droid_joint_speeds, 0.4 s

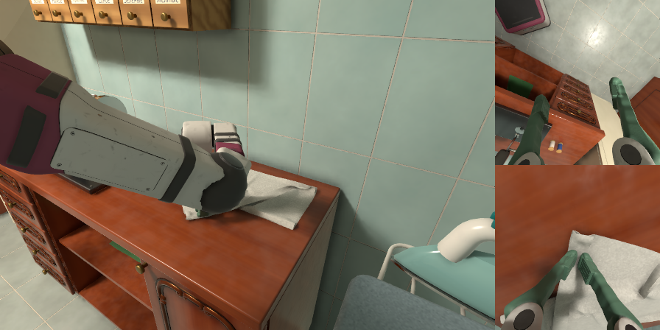R joints 0 57 84 -122 84 -102, 342 -437 15, 4 1 -100, 99 12 4, 4. L joints 54 46 54 -144 115 169, 532 383 208, 0 0 -100, 0 100 0, 100. Torso joints 750. Camera -233 -418 465, 85 -20 -49, -23 -97 1

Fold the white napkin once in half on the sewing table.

[-0.07, 0.03, 0.06, 0.02, -0.06, 0.02, 1.00, 0.00, 0.00, 0.00, 0.00, 0.00, 0.00, 0.00, 0.000]
